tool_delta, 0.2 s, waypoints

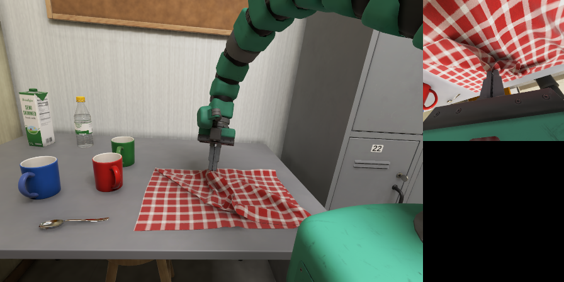R 26 282 616, -6 90 -43, 99 -1 -17, 2. Camera 362, 2 31 95, 100 -8 0

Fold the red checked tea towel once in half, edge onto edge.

R483492496503514510498
